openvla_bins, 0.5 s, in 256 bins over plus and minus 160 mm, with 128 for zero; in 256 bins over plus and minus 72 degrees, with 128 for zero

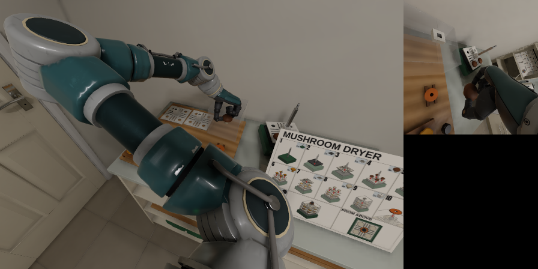R 100 -57 613, 8 85 53, 93 -25 27, 22, tips 16 21 107, 17 72 108, 6 44 66, -10 42 58, -22 41 53. Base. Head -68 45. Camera 615, 0 -70 -71

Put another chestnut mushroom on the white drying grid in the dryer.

131 129 126 128 128 128 19 128 128 128 128 128 128 128 128 128 128 128 128 128 128 128 128 128 128 128 128
